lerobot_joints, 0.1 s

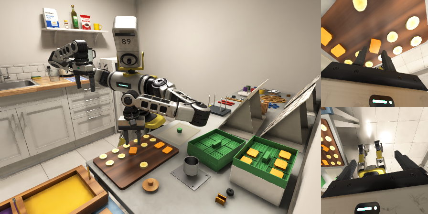R joints 122 37 -78 119 -52 103 -91, 281 -111 262, 0 0 -100, 0 -100 0, 110. L joints 66 66 -59 134 -91 102 98, 313 241 64, 0 0 -100, 55 -84 0, 42. Torso joints 354. Base. Camera 809 716 486, -78 -51 -35, -55 83 0
{"right_j1.pos": 121.6, "right_j2.pos": 37.5, "right_j3.pos": -77.7, "right_j4.pos": 118.7, "right_j5.pos": -51.8, "right_j6.pos": 103.4, "right_j7.pos": -91.3, "right_grip.pos": 100, "left_j1.pos": 65.7, "left_j2.pos": 66.5, "left_j3.pos": -59.4, "left_j4.pos": 134.5, "left_j5.pos": -91.2, "left_j6.pos": 102.2, "left_j7.pos": 98.4, "left_grip.pos": 38, "t1.pos": 354.4, "forward.pos": 0.0, "left.pos": 0.0, "turn_left.pos": 0.0}

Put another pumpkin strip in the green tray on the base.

{"right_j1.pos": 121.6, "right_j2.pos": 37.5, "right_j3.pos": -77.8, "right_j4.pos": 118.8, "right_j5.pos": -51.8, "right_j6.pos": 103.4, "right_j7.pos": -91.3, "right_grip.pos": 100, "left_j1.pos": 63.1, "left_j2.pos": 66.3, "left_j3.pos": -61.0, "left_j4.pos": 134.3, "left_j5.pos": -94.9, "left_j6.pos": 99.9, "left_j7.pos": 97.9, "left_grip.pos": 38, "t1.pos": 354.5, "forward.pos": 0.0, "left.pos": 0.0, "turn_left.pos": 0.0}
